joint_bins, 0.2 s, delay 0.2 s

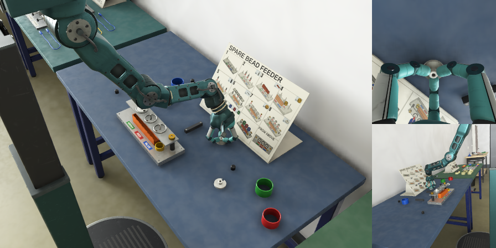R joints 2 24 52 -40 -63 -102, 529 -78 5, 0 0 -100, -41 91 0, 12, tips 0 -16 136, 12 7 136, -11 7 136. Torso joints 812. Base. Camera -162 -868 1078, 40 61 -69, 82 -57 -1

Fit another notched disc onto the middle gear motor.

127 123 141 131 124 121 0 128 128 128 128 128 128 128 128 128 128 128 128 128
